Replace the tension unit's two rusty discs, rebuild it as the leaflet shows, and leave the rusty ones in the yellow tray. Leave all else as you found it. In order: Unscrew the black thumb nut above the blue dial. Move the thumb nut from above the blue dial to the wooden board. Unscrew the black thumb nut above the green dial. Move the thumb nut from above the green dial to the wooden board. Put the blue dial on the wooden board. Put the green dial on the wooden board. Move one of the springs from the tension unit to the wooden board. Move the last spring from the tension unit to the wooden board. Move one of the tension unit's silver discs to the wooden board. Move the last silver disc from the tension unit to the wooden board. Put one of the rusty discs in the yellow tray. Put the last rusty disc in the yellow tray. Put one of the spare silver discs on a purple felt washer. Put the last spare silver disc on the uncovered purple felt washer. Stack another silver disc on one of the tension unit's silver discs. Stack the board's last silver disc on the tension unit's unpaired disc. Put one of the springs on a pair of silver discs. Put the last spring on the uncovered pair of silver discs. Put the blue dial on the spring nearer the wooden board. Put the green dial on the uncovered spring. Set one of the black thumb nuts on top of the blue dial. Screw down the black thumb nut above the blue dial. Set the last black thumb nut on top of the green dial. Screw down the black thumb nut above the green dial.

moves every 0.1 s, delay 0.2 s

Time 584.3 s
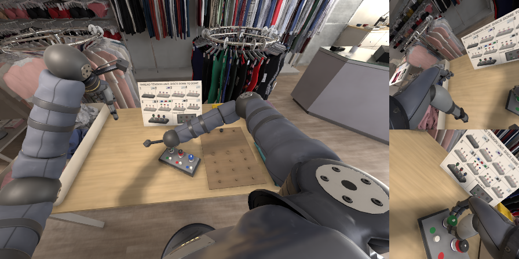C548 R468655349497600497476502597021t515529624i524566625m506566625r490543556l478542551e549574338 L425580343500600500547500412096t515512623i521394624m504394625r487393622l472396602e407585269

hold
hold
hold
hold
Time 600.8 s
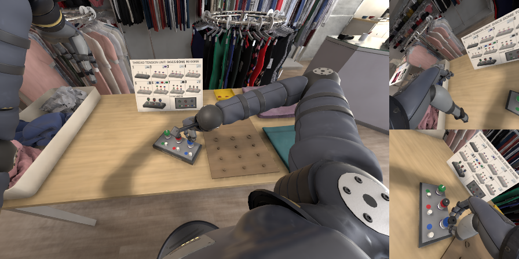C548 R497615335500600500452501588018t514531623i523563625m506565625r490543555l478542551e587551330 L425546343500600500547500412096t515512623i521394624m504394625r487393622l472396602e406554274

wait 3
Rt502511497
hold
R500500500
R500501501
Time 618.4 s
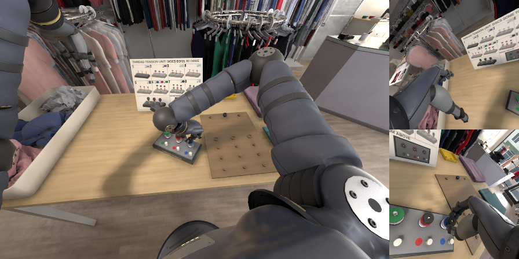C548 R497617336500600500573500569020t517528624i524563625m507563625r490543556l478542551e549541338 L425545343500600500547500412096t515512623i521394624m504394625r487393622l472396602e406553274

Rt499495500i500506500m500506500r500499502l500499501
Rm500505500r500500504l501497503
Rr500499504l501498505
Rt499499500i500502500r500497504
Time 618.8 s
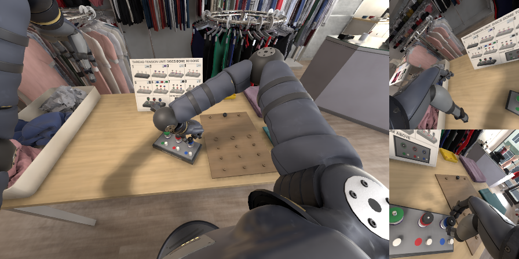C548 R497617336500600500572500569030t516524624i524568625m507568625r490543557l478541551e549541338 L425545343500600500547500412096t515512623i521394624m504394625r487393622l472396602e406553274

Rr500497504l500500502
Rm500501500r500499505l500500502
hold
R500500500500495500500r500500502l500500502
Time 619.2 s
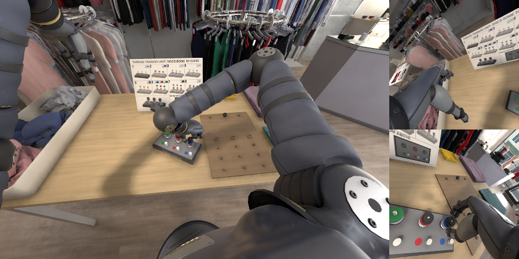C548 R497617336500600500572500569033t515522624i524571625m507570625r490540563l479539556e549541338 L425545343500600500547500412096t515512623i521394624m504394625r487393622l472396602e406553274

R500500500500487500500r500500501l500500502
R500500500500476500500
R500500500500465500500e522493497
R501500499500458500500l501500501e532491495
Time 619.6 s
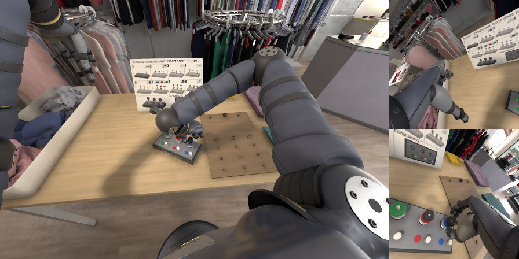C548 R497617336500600500562500579034t515522624i524571625m507571625r490540566l478539558e551541338 L425545343500600500547500412096t515512623i521394624m504394625r487393622l472396602e406553274

R500499499500453500500e541494493
R500499500500450500500e550497489
R500500500500450501500e557506485
R500500500499450501500e559515481
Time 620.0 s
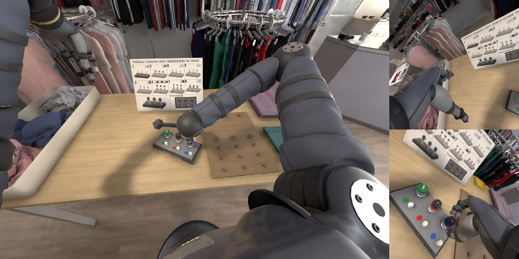C548 R497617335501600500500500600034t515522624i524571625m507571625r490540566l479539559e564538336 L425545343500600500547500412096t515512623i521394624m504394625r487393622l472396602e406553274

R501500500500451500500e553512479
R501499500500455501500e539505480
R499499500499460501500e525499485
R499500500499465501500e513495490
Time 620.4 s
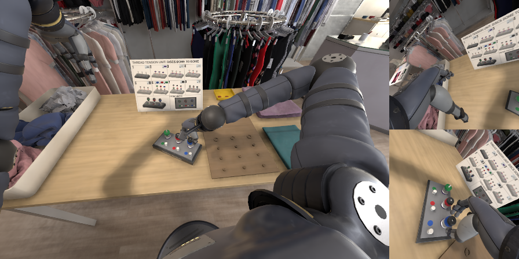C548 R497618335501600500431501573034t515522624i524571625m507571625r490540566l479539560e587542329 L425546343500600500547500412096t515512623i521394624m504394625r487393622l472396602e405554274

R500500501500468501500e506492494
R500499502500470501500e501493498
R500499502500472500500e500504500
R500500501500473500500e501517502
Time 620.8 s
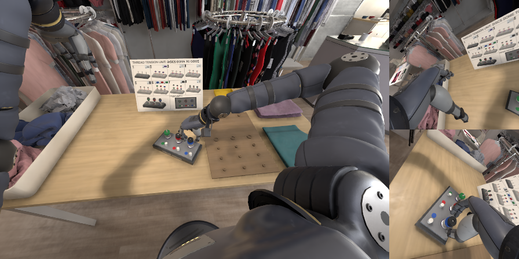C548 R497618335501600500404501528034t515522624i524571625m507571625r490540566l479539560e594540324 L425546343500600500547500412096t515512623i521394624m504394625r487393622l472396602e406554274

R500500500500470500500e500522505
R500500500500466500500
R500501500500463500500
R500500500500458500500
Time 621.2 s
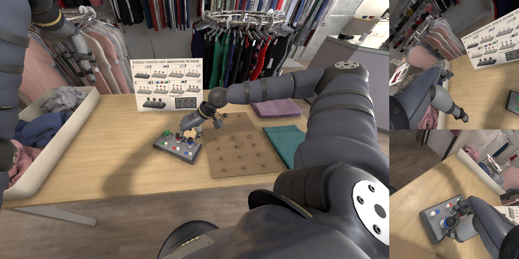C548 R497618336501600500401501484034t515522624i524571625m507571625r490540566l479539560e594545325 L425546343500600500547500412096t515512623i521394624m504394625r487393622l472396602e406554274

R499500499499453500500e469507517
R499500499499450500500e462504518
R499500500500449500500e458502517
R500500500500449500500e456501515
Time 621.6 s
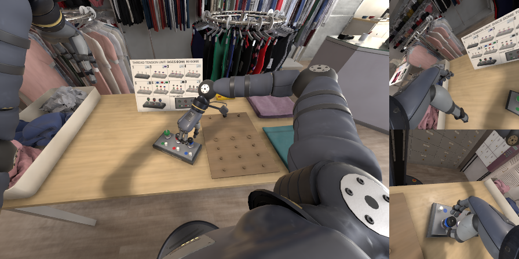C548 R497617335500600500432500426034t515522624i524571625m507571625r490540566l479539560e585549331 L425546343500600500547500412096t515512623i521394624m504394625r487393622l472396602e405553274

R500500500500449500500e456500512
R500501500501449500500e457499509
R501501500501449499500e460498506
R501500500501452499500e466496503
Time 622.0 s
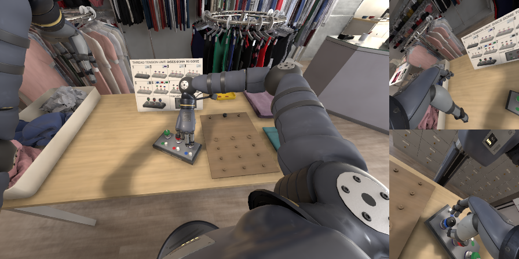C548 R497617335499600499504499400034t515522624i524571625m507571625r490540566l479539560e566550338 L425546343500600500547500412096t515512623i521394624m504394625r487393622l472396602e406553274

R500500500501456499500e471495502
R500500500501465499500e479496501
R500501500501476500500e487497500
R501501500501487500500
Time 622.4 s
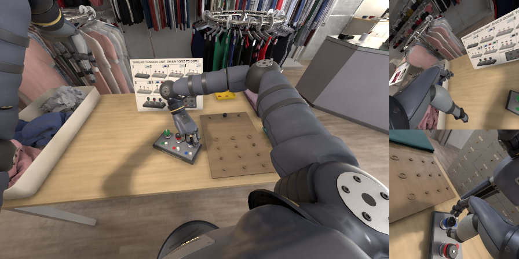C548 R497618335500600499567499426034t515522624i524571625m507571625r490540566l479539560e552550339 L425546343500600500547500412096t515512623i521394624m504394625r487393622l472396602e406554274

hold
hold
R500500500t500503500i500498500m500498500
Rt500505500i500497500m500496500
hold
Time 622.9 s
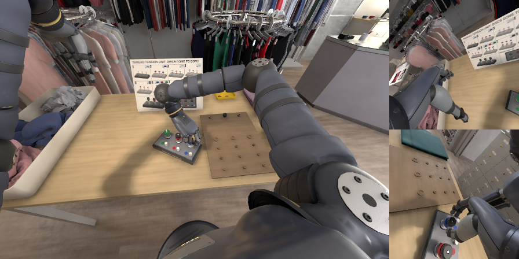C548 R497617335500600500578500438034t515522624i524571625m507571625r490540566l479539560e548548339 L425546343500600500547500412096t515512623i521394624m504394625r487393622l472396602e406553274

Rt500501500i500501500m500501500
Rt500505499i500499500m499499500r500500499l500500499
Rt501511497i499495499m499495499r500500497l500500497
Rt501516496i499492499m499492498
Rt501515496r500500497l501500497
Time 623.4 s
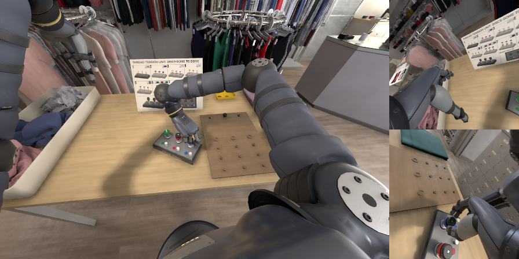C548 R497618335500600500578500438028t515526624i524569625m506569625r490540566l479539559e548548339 L425546343500600500547500412096t515512623i521394624m504394625r487393622l472396602e406553274

Rt501512497m500497499r500500497
Rt501513497i500496499m500496499r500500497l501501498
Rt501514496r500500497l500500498
R501500499t501516496i499495499m500495499r500500497l500500498
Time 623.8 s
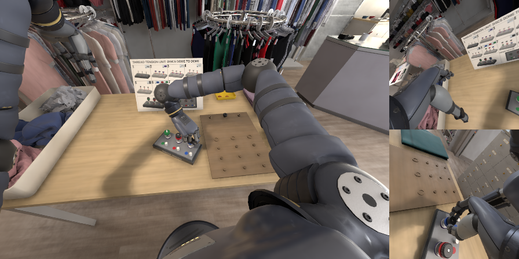C548 R497618336500600500578500438019t515530624i523564624m506564624r490540562l479539556e548548339 L425546343500600500547500412096t515512623i521394624m504394625r487393622l472396602e406553274

Rl500500498
Rt501516495r500501498l500501498
R501501499m500495498
Rl500501499
